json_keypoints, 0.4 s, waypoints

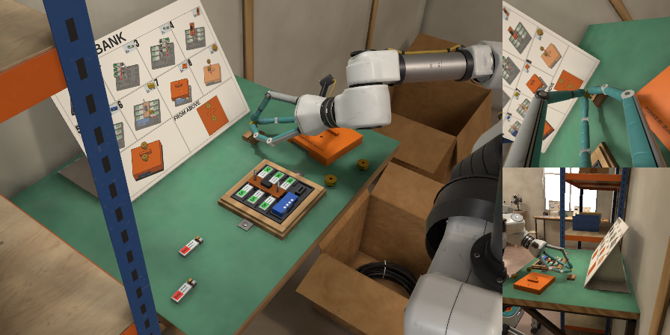R 579 -357 900, 87 -8 -49, -49 4 -87, 10, tips 0 -8 197, 12 4 198, -12 4 198. Camera 94 429 1582, 40 -63 -66, -85 -53 -1
{"arm": {"points": [475.2, -347.3, 959.3, 586.4, -357.9, 912.9, 571.8, -356.6, 887.2], "thumb": [0.0, -8.4, 197.1], "index": [11.8, 3.8, 198.2], "middle": [-12.0, 4.0, 197.9]}}

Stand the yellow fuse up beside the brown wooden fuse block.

{"arm": {"points": [472.2, -350.6, 938.2, 587.3, -356.4, 903.3, 579.9, -357.2, 884.8], "index": [4.6, 2.4, 196.0], "middle": [-5.3, 2.7, 196.0]}}
